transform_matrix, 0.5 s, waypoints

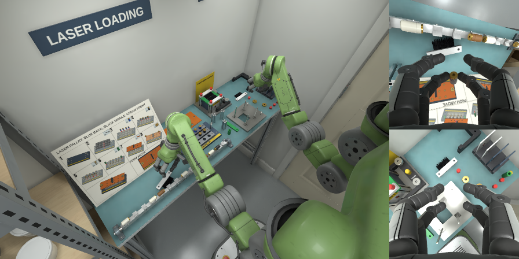R 594 -423 166, 39 -32 -87, -62 -78 0, 30, tips 19 -23 146, 18 23 147, -18 23 147, -18 -23 147. L 542 215 95, 1 34 -94, -22 92 33, 30, tips 18 23 147, 18 -23 147, -18 -14 148, -18 14 148. Base. Camera 151 381 874, 48 -40 -78, -64 -77 0
right matrix: 0.679 -0.624 0.388 0.594 -0.538 -0.782 -0.315 -0.423 0.500 0.005 -0.866 0.166; gripper: 0.030; thumb: 0.019 -0.023 0.146; index: 0.018 0.023 0.147; middle: -0.018 0.023 0.147; ring: -0.018 -0.023 0.147
left matrix: -0.977 -0.215 0.013 0.542 -0.198 0.919 0.342 0.215 -0.085 0.332 -0.940 0.095; gripper: 0.030; thumb: 0.018 0.023 0.147; index: 0.018 -0.023 0.147; middle: -0.018 -0.014 0.148; ring: -0.018 0.014 0.148
base: 0.000 0.000 0.000

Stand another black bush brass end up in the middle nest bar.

right matrix: 0.679 -0.623 0.388 0.594 -0.538 -0.782 -0.315 -0.423 0.500 0.005 -0.866 0.166; thumb: 0.019 -0.024 0.146
left matrix: -0.869 0.492 0.045 0.568 0.471 0.798 0.375 0.150 0.149 0.347 -0.926 0.096; middle: -0.018 -0.008 0.146; ring: -0.018 0.008 0.145
